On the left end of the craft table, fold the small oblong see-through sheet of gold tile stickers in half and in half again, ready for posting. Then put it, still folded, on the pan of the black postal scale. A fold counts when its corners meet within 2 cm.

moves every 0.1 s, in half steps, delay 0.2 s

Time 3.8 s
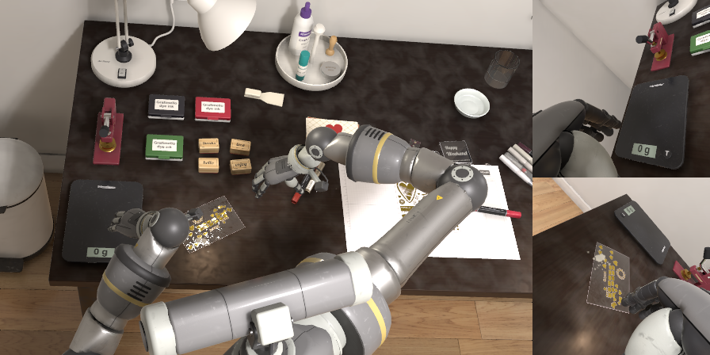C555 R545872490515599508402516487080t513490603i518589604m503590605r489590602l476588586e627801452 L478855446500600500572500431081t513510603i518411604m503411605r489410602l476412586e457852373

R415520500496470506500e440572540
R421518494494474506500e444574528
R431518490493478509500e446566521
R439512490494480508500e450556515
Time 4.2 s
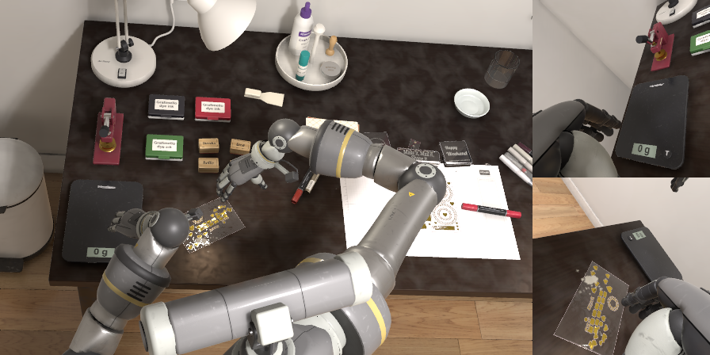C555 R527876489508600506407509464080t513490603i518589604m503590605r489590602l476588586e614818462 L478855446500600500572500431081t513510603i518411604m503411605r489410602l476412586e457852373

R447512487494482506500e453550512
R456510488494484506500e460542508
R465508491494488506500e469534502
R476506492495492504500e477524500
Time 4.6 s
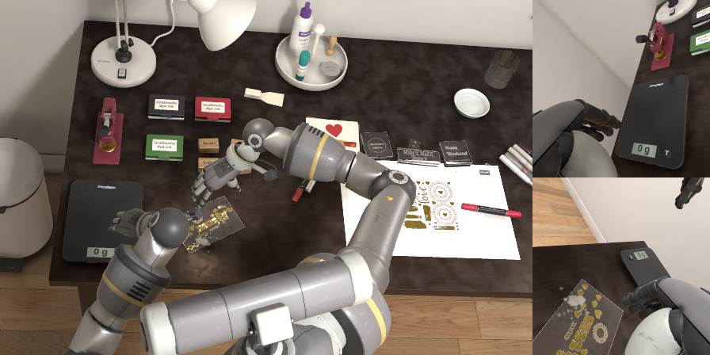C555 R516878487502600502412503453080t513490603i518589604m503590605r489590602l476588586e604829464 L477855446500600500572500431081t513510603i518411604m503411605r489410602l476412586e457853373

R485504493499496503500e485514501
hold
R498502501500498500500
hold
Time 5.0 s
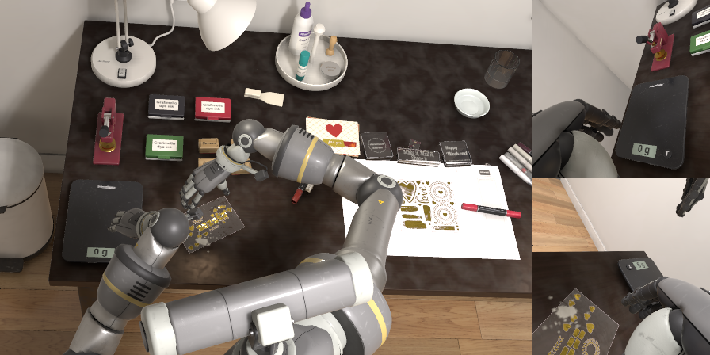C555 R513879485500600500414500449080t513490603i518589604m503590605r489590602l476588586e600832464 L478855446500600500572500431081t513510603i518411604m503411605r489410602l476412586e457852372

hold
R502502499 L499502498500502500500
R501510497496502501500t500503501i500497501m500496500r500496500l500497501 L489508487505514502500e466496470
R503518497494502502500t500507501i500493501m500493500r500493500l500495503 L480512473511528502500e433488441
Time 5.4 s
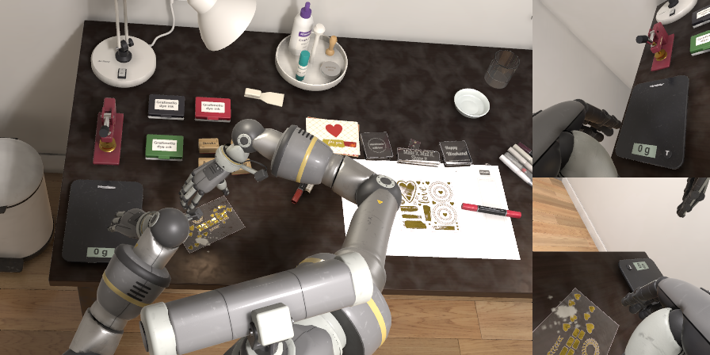C555 R513879485500600500414500449080t513490603i518589604m503590605r489590602l476588586e600832464 L478855446500600501571501429081t513510603i518411604m503411605r489410602l476412586e457853372

R502522495496500501500t500510501i500490501m500490500r500490500l500493504 L473514467513534502500e427488426
R502522495t500506500m500490500r500490500l500494503 L476518468511534502500e443498423
R502522495t500504500i500496500m500495500r500495500l500498501 L476516468511534502500
R502520495t500501500i500501500m500499500r500497500l500497501 L476516468513536502500e473520416
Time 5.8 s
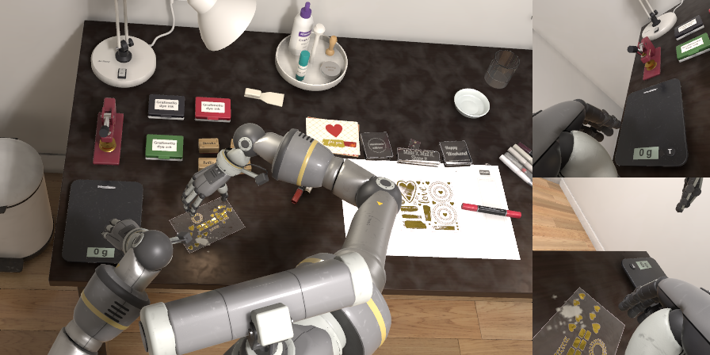C555 R513884484499600497414498449066t513499604i518579606m503578605r490578602l476580590e600834464 L472859439498599510551510414081t513510603i518411604m503411605r489410602l476412586e443851358

R502518495t500507501i500497500m500499500 L474516469514536504500e478520414
R503518497t500501500i500499500l500501500 L474518469512534504500
R503516497i500501500m500499500l501500500 L474516469512534504500
R502514495t500504500i500499500m500498500l501499501 L476516468513534502500
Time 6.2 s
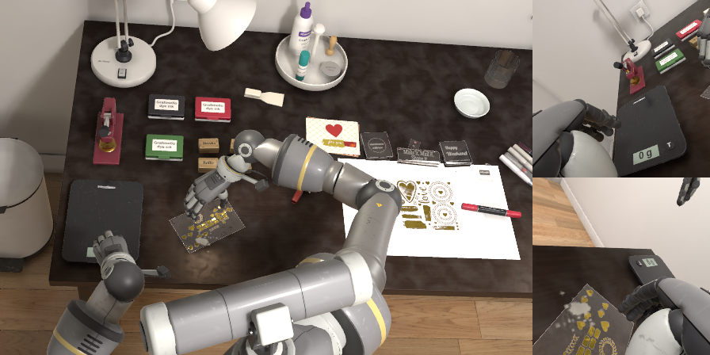C555 R514888484499600497414498449061t513503605i518577606m503577605r490577602l476579590e601835463 L467862433499598519529518406081t513510603i518411604m503411605r489410602l476412586e437854339

R501514497t500500499i500499500m500499500 L474516469513534502500
R501512497t500501500i500499500 L474518469511534502500
R501510497t500506500i500497500m500498500 L474518469511534502500
R501506497t500499500i500499500m500499500 L474518469512534504500
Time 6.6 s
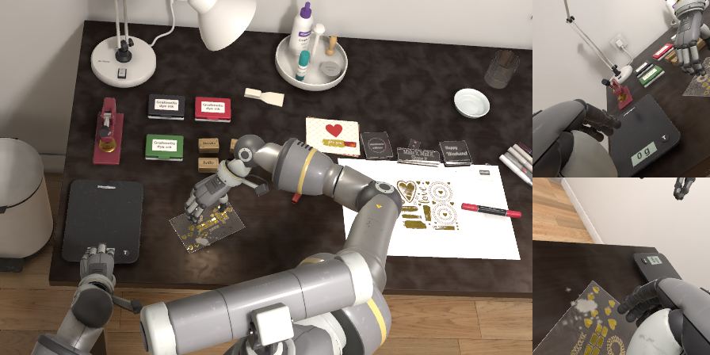C555 R514891483499600497414498449060t513503604i518577606m503576605r490576602l477576591e601836462 L461866426504596529499529404081t513510603i518411604m503411605r489410602l476412586e433851321

R502504499t500499500m500501500 L474516469514534504500
Rm500501500 L475516473511532502500
L483508483507520502500
Rt500499500
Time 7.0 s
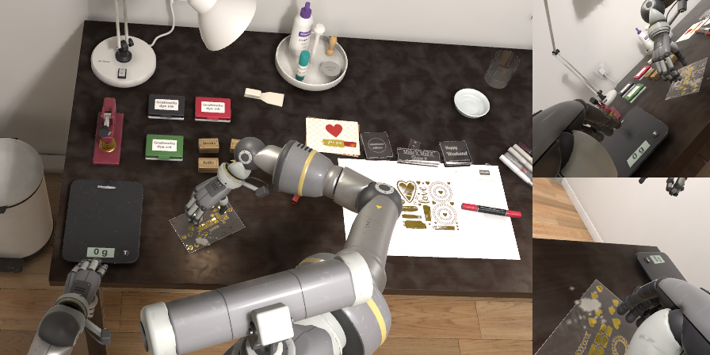C555 R514892483499600497414498449059t513504605i518576606m503576605r490576602l477576591e601837462 L456869420509593535477536410081t513510603i518411604m503411605r489410602l476412586e430844308

hold
hold
R499516498
R499530498
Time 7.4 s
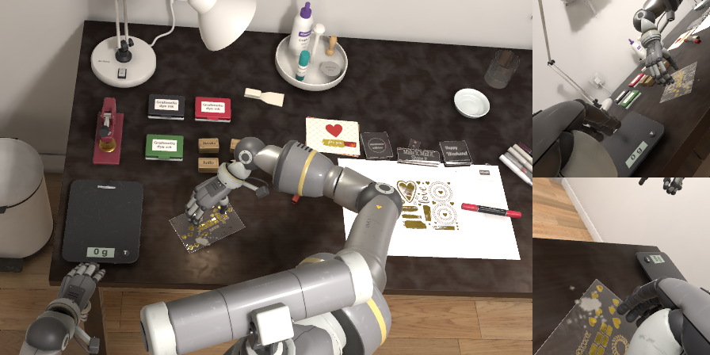C555 R514892483499600498414498449060t513503605i518576606m503576605r490576602l477576591e601836462 L456869419510593536475537411081t513510603i518411604m503411605r489410602l476412586e429843307

R499528498
R498520501
R500512500
R502508499
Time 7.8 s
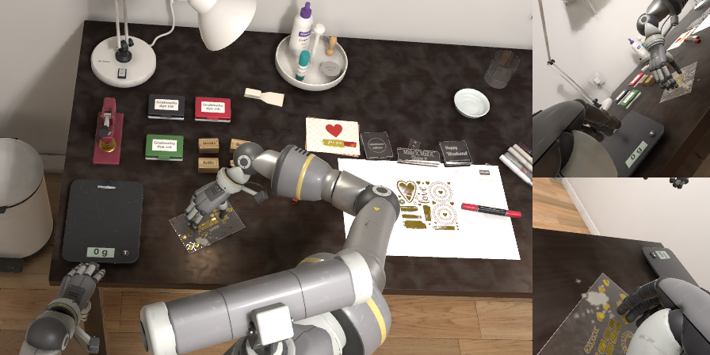C555 R514897482499600498414498449060t513503605i518576606m503576605r490576602l477576591e600839462 L456869419510593536475537411081t513510603i518411604m503411605r489410602l476412586e429843307

hold
L501502502
hold
hold
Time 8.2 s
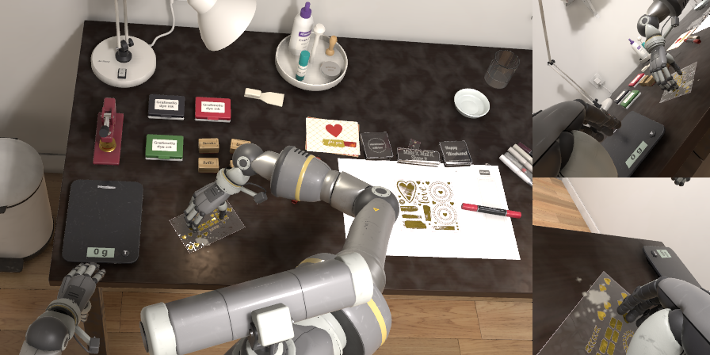C555 R514897482499600498414498449060t513503604i518576606m503576605r490576602l477576591e600839462 L456869419510593536475537411081t513510603i518411604m503411605r489410602l476412586e430843307

Rt500502500i500499500m500498500r500498500l499500500
Ri500500499m500499500r500496500l499498500
R500510500t500508500i500497500m500498500r500494500l500496500
Rt500513500i500495500m500496500l500497500
R502508499r500497500l500499499
Rt500513500i500496500m500495500r500497500l499500499
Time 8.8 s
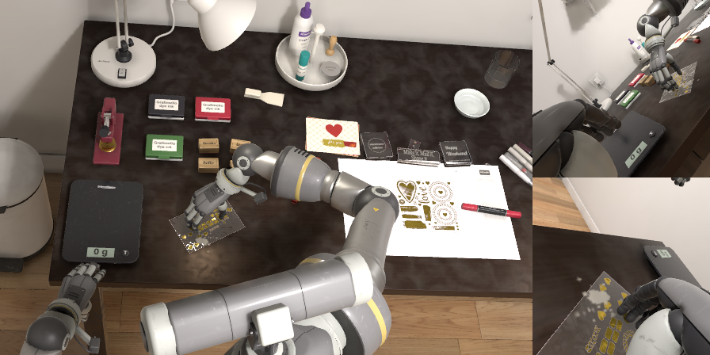C555 R514897482499600498414499449059t513503604i518574605m503575605r490572602l478571593e600839462 L456869419510593536475537411081t513510603i518411604m503411605r489410602l476412586e430843307

R499510498498498501500t501512500i500496500m500495500r500496500l499500498
Rt501511499i500495500m500495500r500496500l499499498
Rt500508499m500496500r500496500l499498498
Rm500496500r500495500l500497499
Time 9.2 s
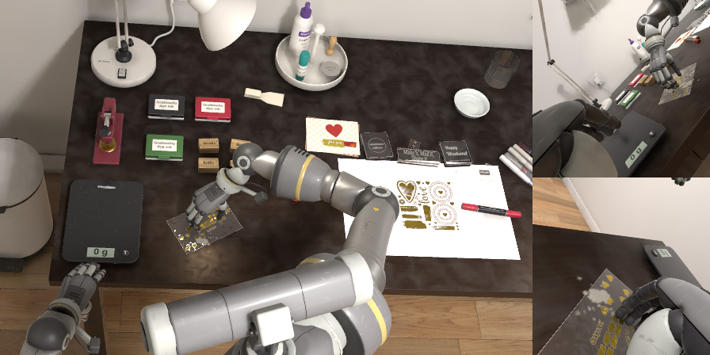C555 R514897483500600498414499449044t513512605i518568605m503569605r490567602l477567593e600839462 L456869419510593536475537411081t513510603i518411604m503411605r489410602l476412586e430843307

Rt500503500r500495500l500496500
hold
Rt500501500r500498500l500498500
R501508497498500501500m500498500
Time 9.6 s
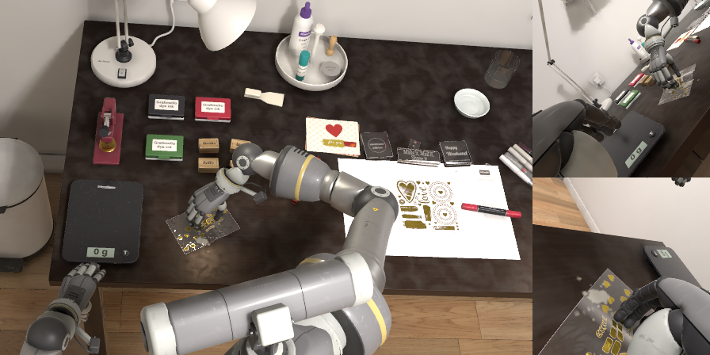C555 R514897483499600498414498449037t513515604i517565605m503566605r490562602l477563592e600839462 L456869419510593536475537411081t513510603i518411604m503411605r489410602l476412586e430843307

R499506496494500508500t500499501i500501500m499500500r500502500l500502500
R497502497489500517500t500498501m500501500r500504500l500504500
R497502497487500517500t500494500i500505500m500505500r500509500l500509500
R495504498489500517500t500499500i500501500m500501500r500505500l500505500
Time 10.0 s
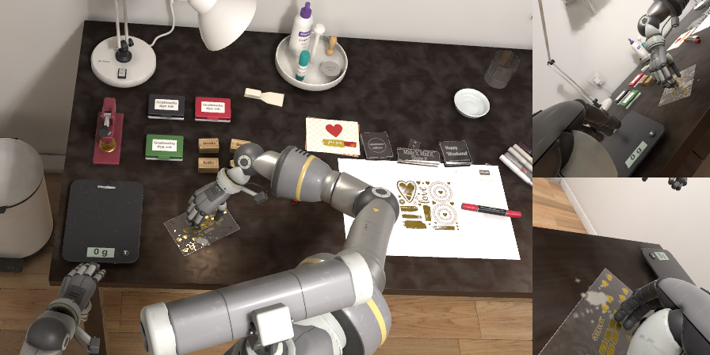C555 R513896482492599493414490449041t512512605i518566605m503566605r490564602l477565592e600840461 L456869419510593536475537411081t513510603i518411604m503411605r489410602l476412586e430843307

R494504496t501497500i500504500m500503500r500506500l500505500
R496506495t500494500i500506500m500506500r500507500l500504500
R494508496502500495500t500492500i500507500m500508500r500508500l501505500
R494512496506500487500t501492500i500505500
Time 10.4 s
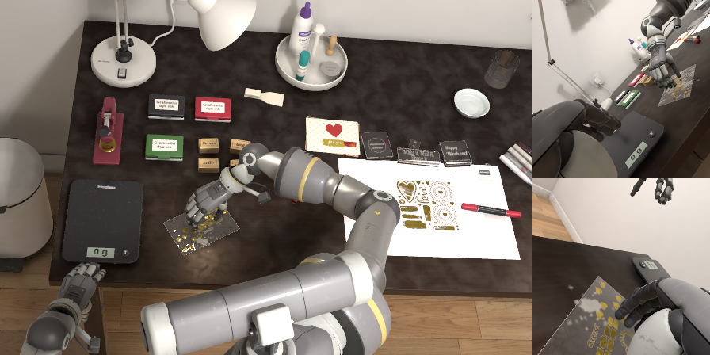C555 R512896482487599490415483450050t512507604i518571605m503570605r490571602l477572592e601841460 L456869419510593536475537411081t513510603i518411604m503411605r489410602l476412586e430843307

R494514496509500482500l500502500
R497516497508500480500t501493500l500502499
R499516498506500487500
R502514499
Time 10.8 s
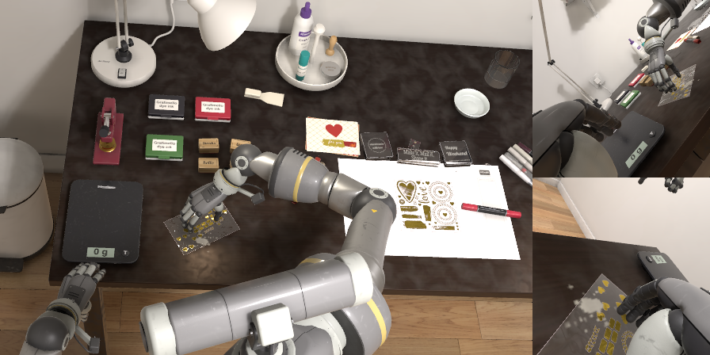C555 R511897481499600496414497449061t513502604i518575605m503576605r490576602l477575592e598840462 L456869419510593536475537411081t513510603i518411604m503411605r489410602l476412586e430843307

R504514499t500499500m500500501r500499500l499502500
Rt500506500i500497500m500498500r500496500l499499500
Rt500511500i500495500m500497500r500494500l499497500
Rt500512500i500495500
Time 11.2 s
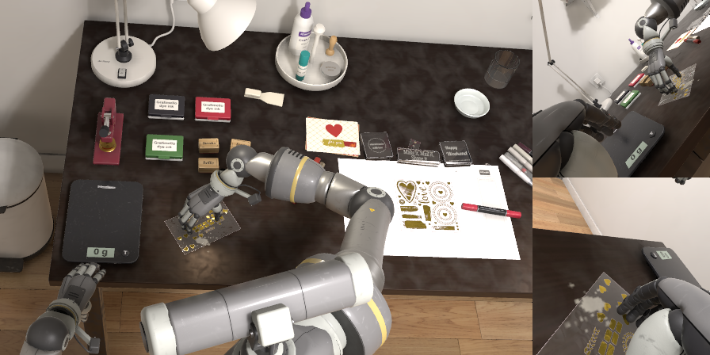C555 R511897481500600498414499449061t513501604i518575605m503575605r490574602l477574592e598840462 L456869419510593536475537411081t513510603i518411604m503411605r489410602l476412586e430843307

Rm500497500r500496500l500498500
R502514499t500508500m500497501r500497500l500497500
Ri500497500r500497500
R502514499t501504500i500498500r500501500l500501500
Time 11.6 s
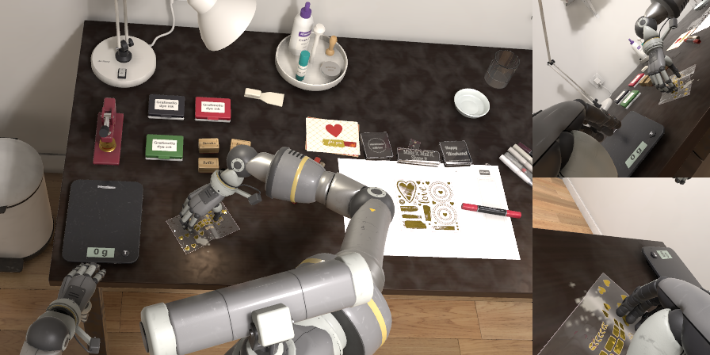C555 R511897481501600498414500449054t512505604i518572605m503573604r490569602l477571592e598840462 L456869419510593536475537411081t513510603i518411604m503411605r489410602l476412586e430843307

R504514501t500501500i500500499m500499501r500504500l500505500
Ri500501500l500504500
R507514502t500503500i500499500m500497500r500500499l500499500
R508514504t500504500i500497500m500499500r500496500l500495500
R508512504t501509500i500494500m500498500r500494500l500495500
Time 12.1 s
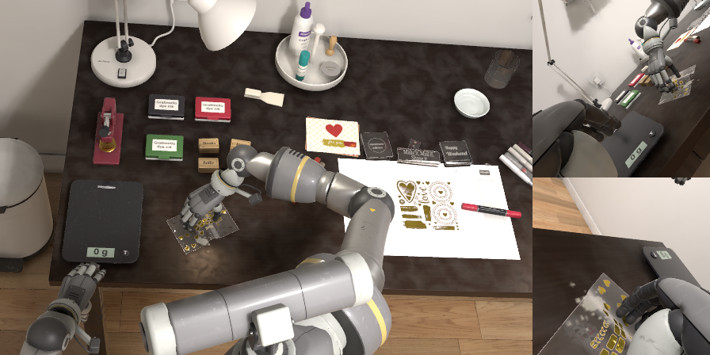C555 R511897481500600498414499449053t512506604i518572605m503573605r490572602l477574592e598840462 L456869419510593536475537411081t513510603i518411604m503411605r489410602l476412586e430843307

Rt501511500i500493500m500496500l500496500
Rt501509500r500497500l500497500
Rt500506500i500496500r500497500l500497500
Rm500498501r500496500l500497500
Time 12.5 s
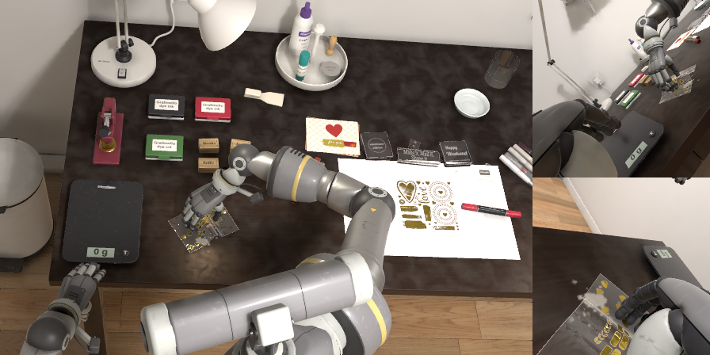C555 R512897482501600498414499449042t513513604i518566605m503569605r490566602l477567592e598840462 L456869419510593536475537411081t513510603i518411604m503411605r489410602l476412586e430843307

Rt500505500i500496500l500497500
R501512497t501509499i500494500m500497500
R501510497t501510499m500496500r500498500l500498500
R501510497500498500500t501510499i500494499m500496500r500497500l500497500
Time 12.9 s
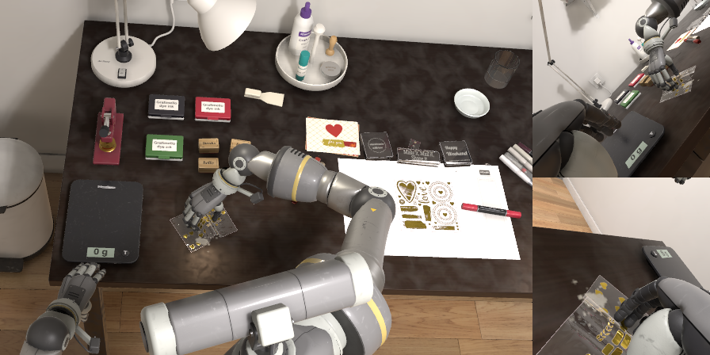C555 R512897482500600498414499449037t513516604i517563605m503567605r490562602l477563592e598840462 L456869419510593536475537411081t513510603i518411604m503411605r489410602l476412586e430843307

R502508499t500507499i500494499m500496500r500496500l500496500
R504508499500500500500t500506499i500494499m500496500r500496500
R502506499i500495500m500496500r500497500l500497500
Rt500504499i500496500r500497500l500497500
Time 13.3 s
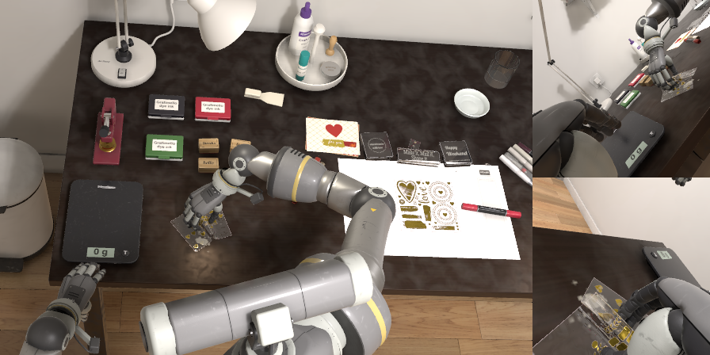C555 R512897482499600498414498449022t513525603i517558604m503563605r490558602l476560592e599840462 L456869419510593536475537411081t513510603i518411604m503411605r489410602l476412586e430843307

Ri500496500m500497500l500497500
Rt500504499i500496499m500497500r500497500l501497500
R503506501m500497500
Ri500497500r500498500l500498500
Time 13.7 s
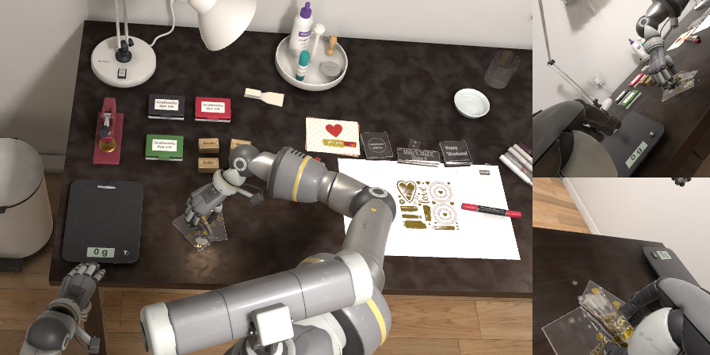C555 R512897481499600498414498449015t513528602i517554604m504559604r490555602l477556592e599840462 L456869419510593536475537411081t513510603i518411604m503411605r489410602l476412586e430843307

R502504499t500502500
Rt500503500i500497500m500499500r500498500l500498500
Rm500498500
Rt500503500i500497500r500498500l500498500
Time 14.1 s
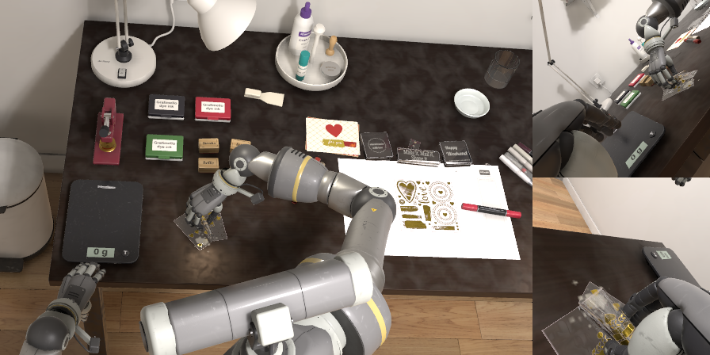C555 R512897482499600498414498449011t513530602i517552604m503557604r490552602l477554592e599840462 L456869419510593536475537411081t513510603i518411604m503411605r489410602l476412586e430843307

R502502499t500503499i500497499m500498500r500498500l500498500
Rt500503499i500497499m500498500r500498500l500498500
R501502502t500503499i500497499m500498500r500498500
R501500502l500499500
